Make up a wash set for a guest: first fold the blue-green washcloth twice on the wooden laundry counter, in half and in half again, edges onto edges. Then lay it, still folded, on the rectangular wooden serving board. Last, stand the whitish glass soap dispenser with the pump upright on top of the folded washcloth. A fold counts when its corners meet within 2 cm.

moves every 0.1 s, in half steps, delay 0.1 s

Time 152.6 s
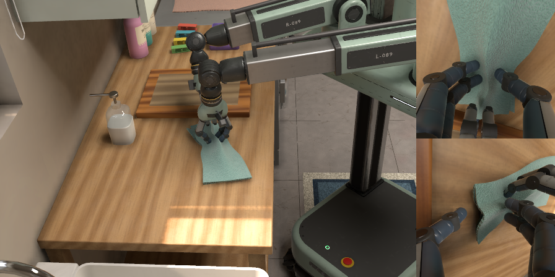C538 R481750588510585448515447416053t500464645i512534647m488535646e501695623 L485753570498599510406502466018t500521646i512484647m488489648e513691564

L503484498507496501500m500508499
Lm500509499
Lt500494498i500503499m500505497
L502498499501500502500t500490497i500506498m500507496
Lt500488496i500507498m500508495
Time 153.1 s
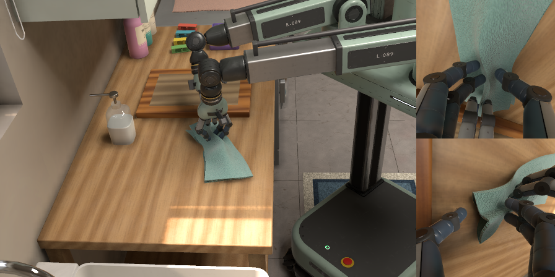C538 R481750588510585448515447416053t500464645i512534647m488535646e502695623 L485751570498599514407503464015t500521646i512485646m488494648e513689562

hold
hold
hold
hold
R503492501498502501500t500492500i500509500m500508500 L503498501
R502482503496502500500 L503494501
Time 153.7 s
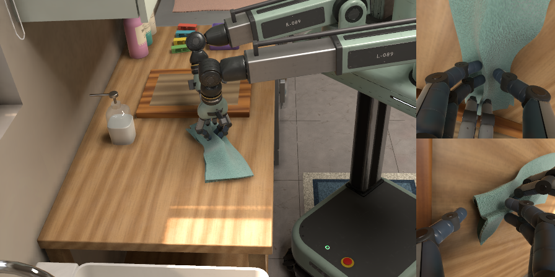C538 R481750588510585448515447416056t500463645i512536647m488536646e502695623 L485751569497599514407502464012t500519646i512487646m488493648e513689562

R499470507m500507500 L503490501
R496462509496500500500t500497500 L503488501
R484464509 L503488501
R472472504496500500500 L503488498
R463488496 L503490498
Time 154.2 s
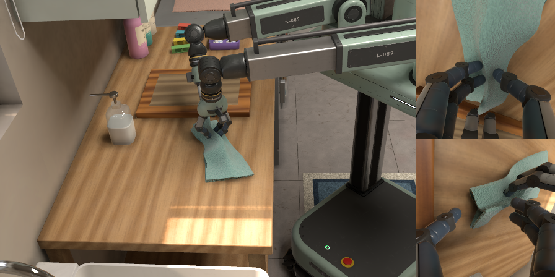C538 R477743590509583445515444418070t500456645i512543647m488543646e500690625 L485748570497599514407502464012t500519646i512488646m488493648e514687562

R464504489497500499500
R471522482497500499500 L503496501
R485532478
R496536477
R502532478
